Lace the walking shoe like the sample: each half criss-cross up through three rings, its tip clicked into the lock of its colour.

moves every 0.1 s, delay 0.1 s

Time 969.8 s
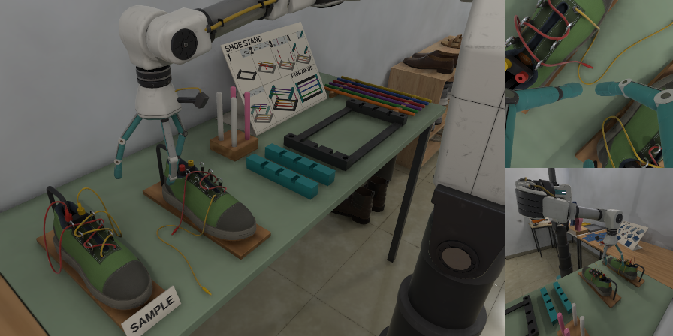C533 R459622423499600500451500413074t500485699i513508700m413550698e538533466

R500503499501476500500e498497499
R499504499501476500500
R499503499501476500500
R500503499500476500500
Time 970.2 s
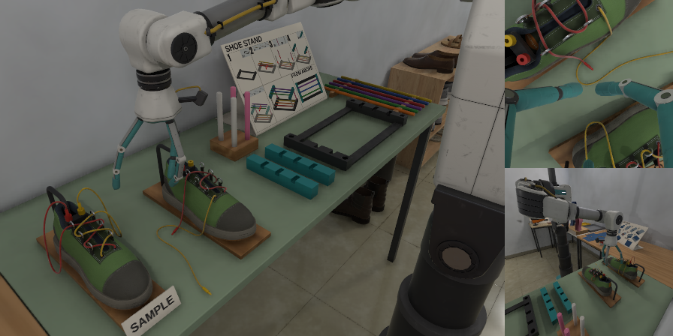C533 R459623423500600500478500403074t500485699i513508700m413550698e538532466

R500503499500476500500
R500503499500476500500
R500505499500476500500
R500506499500477500500
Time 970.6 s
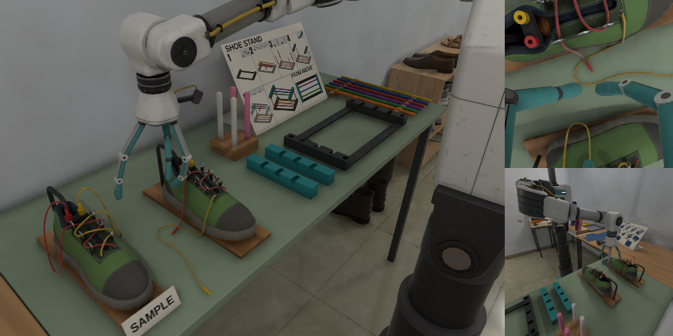C533 R458625424500600500502500400074t500485699i513508700m413550698e538532465

R500513499500481500500
R500523499500488500500e498509496
R501531498500493500500
R501535497500495500500
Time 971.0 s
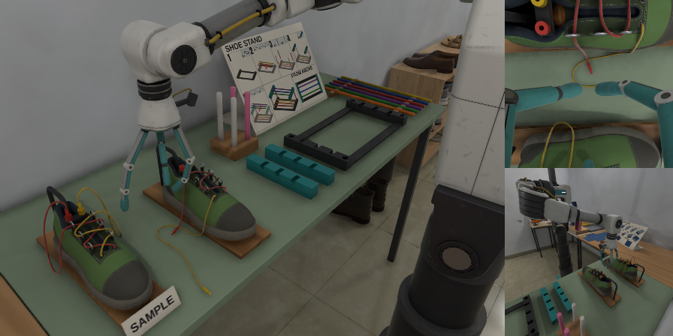C533 R458629424500600500529500404074t500485699i513508700m413550698e537534465

R501536498500496500500
R500536499501496501500
R499532499501496501500
R499526499
